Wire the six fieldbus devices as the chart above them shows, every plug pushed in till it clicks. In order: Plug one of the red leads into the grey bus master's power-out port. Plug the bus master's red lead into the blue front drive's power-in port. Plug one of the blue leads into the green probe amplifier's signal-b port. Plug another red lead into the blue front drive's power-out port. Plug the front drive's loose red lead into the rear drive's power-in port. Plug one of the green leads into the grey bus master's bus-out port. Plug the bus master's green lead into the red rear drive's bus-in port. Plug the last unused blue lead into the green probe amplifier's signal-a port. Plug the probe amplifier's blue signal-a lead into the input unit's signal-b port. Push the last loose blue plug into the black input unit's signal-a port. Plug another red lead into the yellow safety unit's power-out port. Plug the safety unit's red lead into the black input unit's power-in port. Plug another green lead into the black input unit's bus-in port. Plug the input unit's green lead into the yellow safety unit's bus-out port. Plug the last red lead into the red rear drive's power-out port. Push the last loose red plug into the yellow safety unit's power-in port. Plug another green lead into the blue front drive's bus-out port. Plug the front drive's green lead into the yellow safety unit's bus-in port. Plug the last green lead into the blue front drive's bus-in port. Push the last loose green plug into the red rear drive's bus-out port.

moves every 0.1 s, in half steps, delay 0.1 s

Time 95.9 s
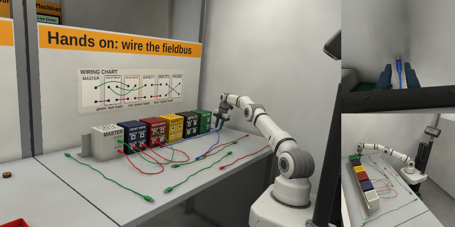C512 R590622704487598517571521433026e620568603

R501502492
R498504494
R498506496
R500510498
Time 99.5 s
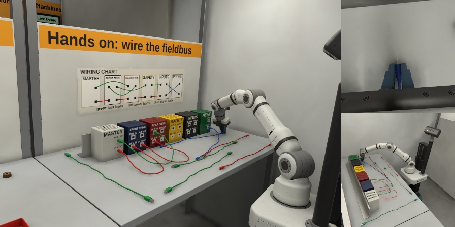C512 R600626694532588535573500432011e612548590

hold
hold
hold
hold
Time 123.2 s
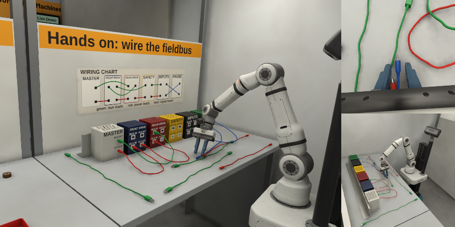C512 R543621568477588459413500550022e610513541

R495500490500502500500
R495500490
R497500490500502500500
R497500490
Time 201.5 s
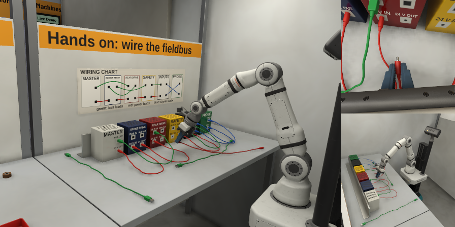C512 R512614592461588526556500583010e601515536

R455518543500524500500
R461510537502516502500
R472504528
R478500520
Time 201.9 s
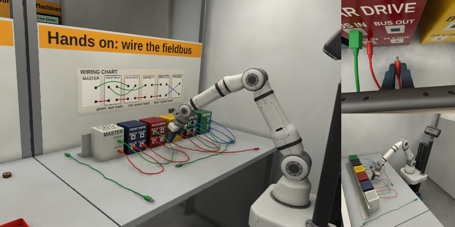C512 R503617600465588532568500573010e592521541

R489500511500500500500
hold
R500498500
R500498500
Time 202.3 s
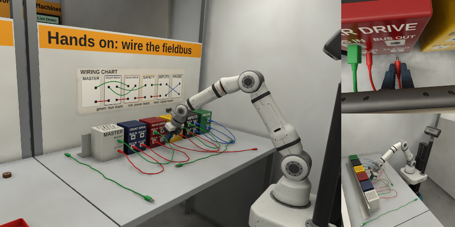C512 R501618603465588532568500573010e591522542

hold
hold
R500500500
R496500506
R489500511
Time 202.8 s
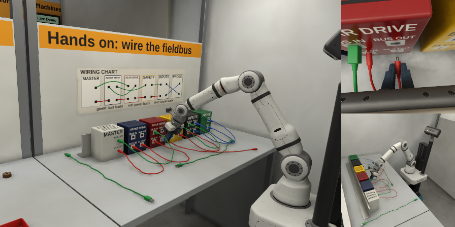C512 R500618603465588532568500573010e591522542

R487500513
R487500513
R487500513
R485500515
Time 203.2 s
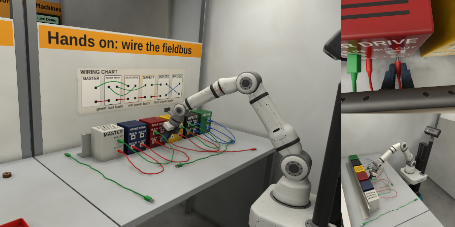C512 R498618605466588532568500573010e588524544

R485500515
hold
R491500509
R489500509
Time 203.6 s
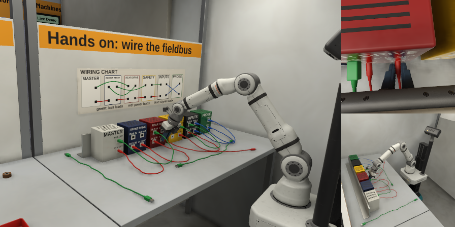C512 R497618606466589531568500573010e587525545

R489500511
R487500513
hold
R485502513
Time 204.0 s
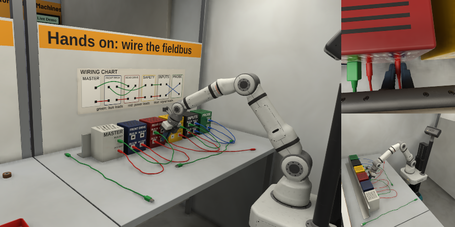C512 R497618606467589531568500573010e587525545

hold
hold
R498502502502500502500
R498502502502500504517
hold
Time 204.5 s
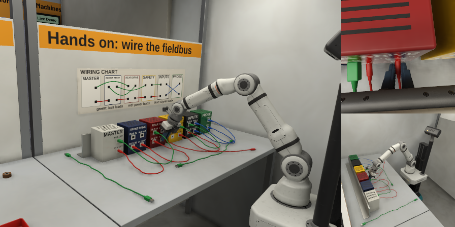C512 R497618606467589531568500573010e588525544

hold
hold
R500498498502500500500
hold
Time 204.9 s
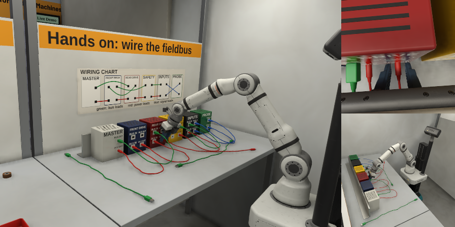C512 R496618607466588531568500573027e587525544

R502496498
R511482491
R521464482
R538448475500508500500
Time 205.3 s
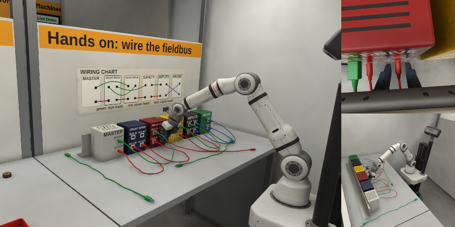C512 R498615605466588532568500573027e590522542

R556444474500518500500
R580454482500528500500
R595470491500536500500
R598486499500538500500
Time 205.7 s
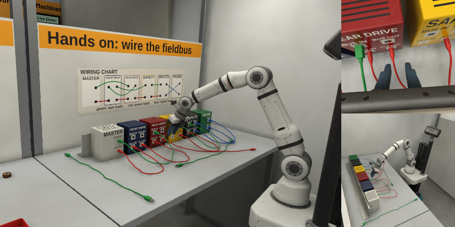C512 R512605601471588537579500561027e603513534

R594496503498538500500
R588500507498538498500
R584502506500540498500
R582504506500540498500
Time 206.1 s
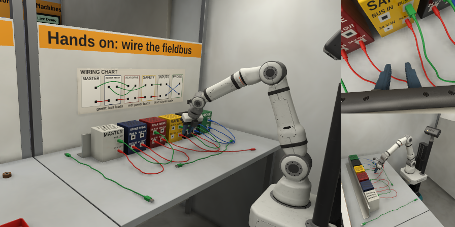C512 R532604602483588544593500536027e612509530

R580504508500538500500
R578504508500538500500
R576502508500538498500
R574502505500538498500
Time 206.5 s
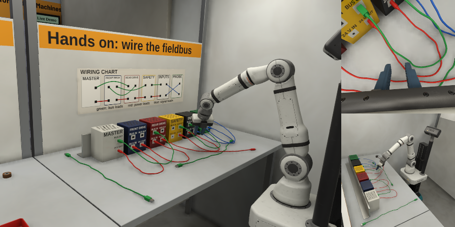C512 R549605603496588547600501508027e618507528

R574502507500538500500
R574502507500538500500
R574502507500538500500
R574504505498540498500
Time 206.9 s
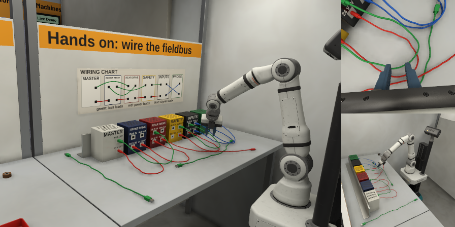C512 R566605605509588546598501479027e622506527

R574504505498540498500
R574502507500538500500
R576502508500538500500
R578502506500538498500
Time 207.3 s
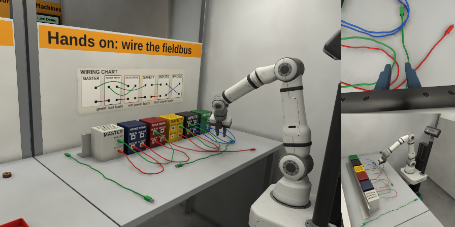C512 R582606606522589541587500451027e626506526

R578504508500538498500
R582504508500538500500
R584504508500538500500
R588508509500538498500
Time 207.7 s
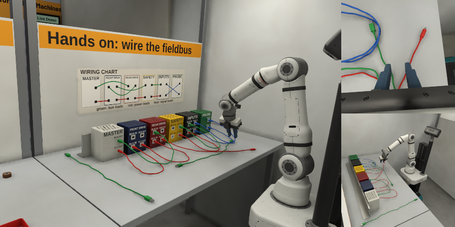C512 R600607608533589532569500428027e629505527

R589514511500538498500
R587522511500536500500
R583530510500532500500
R565538511500526498500
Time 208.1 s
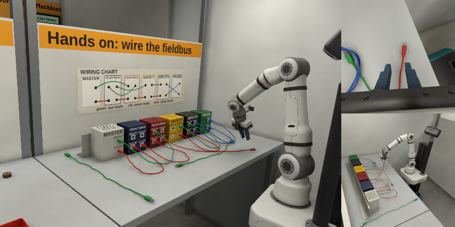C512 R619611610541589522547500412027e631506531

R545544511500520498500
R523544510500512498500
R508536507
R502520504502502500500
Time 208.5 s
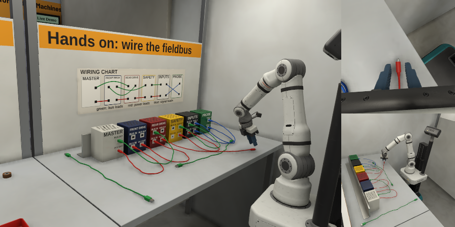C512 R627620613544588516535499406027e629508539

hold
R500500500
hold
hold
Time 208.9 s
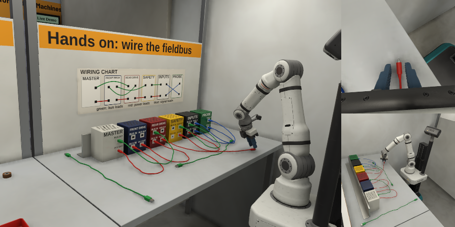C512 R627622613544588516534500406027e629508539

R498502498
R496506498
R496508498
R498508498
R498506498
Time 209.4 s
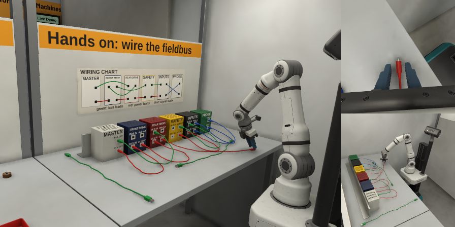C512 R627623613544588516534500406027e628508540

R500508500
R500508500
R500508500
R500508500
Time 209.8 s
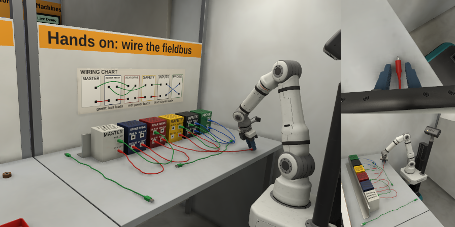C512 R627625612544588516534500406027e627509541

R500508500
R500506500
R500506500
R500500500
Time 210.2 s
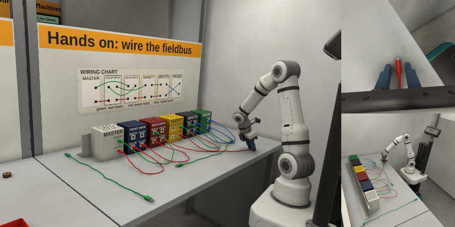C512 R627626612544588517534500406027e627509542

hold
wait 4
R500500500500500500472
hold
hold
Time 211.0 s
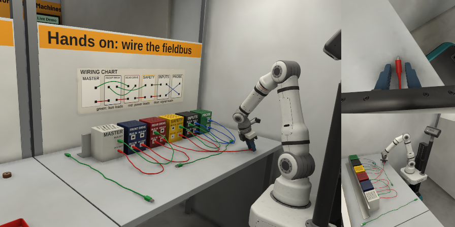C512 R627626612544588516534500406021e627509542

R500500500
hold
hold
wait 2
R496480500498496500500
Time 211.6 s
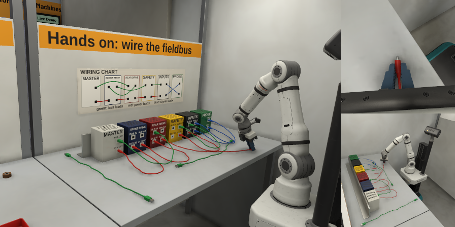C512 R627626612544588516534500406010e627509542

R486458497498492500500
R464448495500482500500
R442448494500472500500
R430460493500466500500
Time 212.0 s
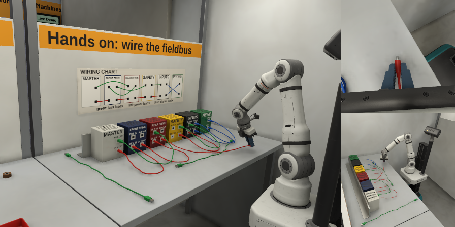C512 R621617612542588520544500410010e629507534

R425472490500464500500
R424482492500462502500
R426488493500462502500
R430492493500464500500
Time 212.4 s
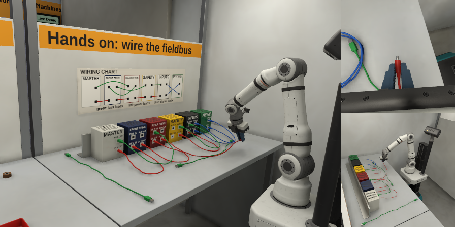C512 R605612610535588531567500426010e628506529

R432496493500464500500
R434498493500462502500
R436498491500462502500
R438498491500462500500
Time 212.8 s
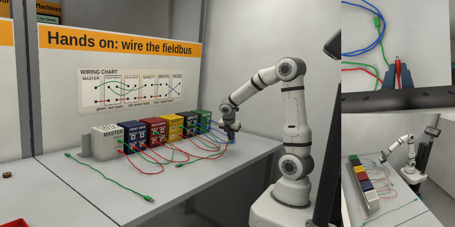C512 R590611608525588540585500448010e626506527

R438500493500462500500
R438500493500464502500
R440498494500464502500
R440498494500462500500
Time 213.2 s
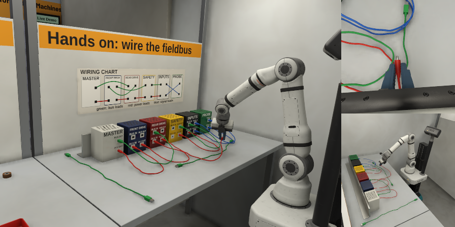C512 R576610606512588545596500473010e624506527

R440500494500462500500
R438500493500462500500
R438500495500462500500
R438500497500464500500
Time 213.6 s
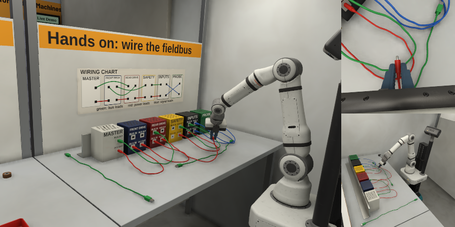C512 R563610605499588547600499502010e621507527

R436502497500464502500
R434502497500462502500
R434502499500462500500
R432504503500462500500
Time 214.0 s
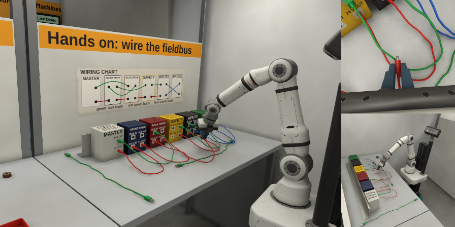C512 R549611604486588545595500530010e617508530

R431508505500462500500
R427510511500462502500
R426512519500464502500
R431520533500466500500
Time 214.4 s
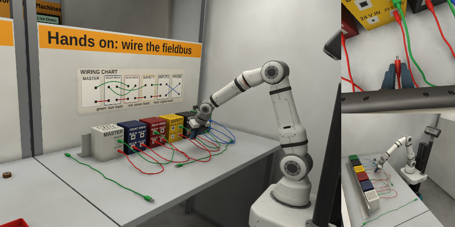C512 R533613606474588539583500556010e609512536

R439524542500468500500
R451520542500476502500
R459510537500484502500
R470504530
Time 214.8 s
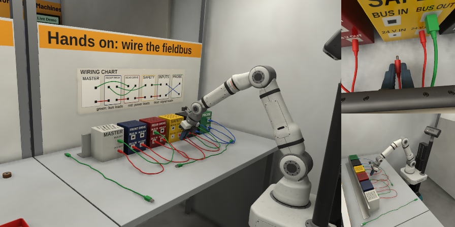C512 R520617615466588532570500572010e601518545

R478502522
R489500511
hold
hold
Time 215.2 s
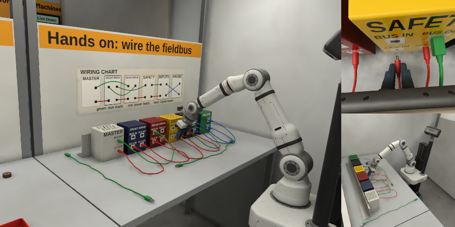C512 R516617618465588532568501573010e598520547

hold
hold
R498500502
R493500508
R489500511
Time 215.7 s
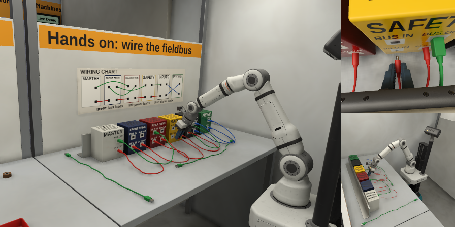C512 R516618619465588532568500573010e598520548

R487500513
R485498513
R485498515
R483498515502498500500
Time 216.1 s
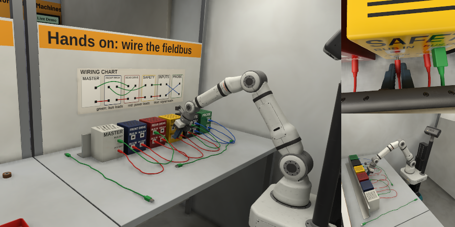C512 R513618621466589531568500573010e596523550

R485498515
hold
R491500507
R489500509
